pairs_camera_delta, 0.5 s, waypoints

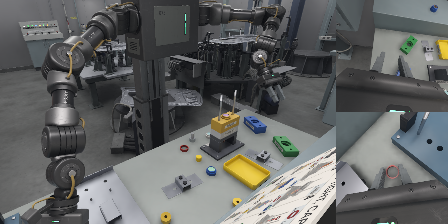R -244 351 448, 2 98 -19, -100 2 1, 37. L 512 -61 928, 34 91 -24, -89 22 -40, 37. Base. Camera 528, -2 -89 -45

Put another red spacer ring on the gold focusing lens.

R: position x=+2 y=-16 z=-5 rotation rx=+0.0 ry=+0.1 rz=+0.1 grip=-11 | L: position x=+0 y=+0 z=+0
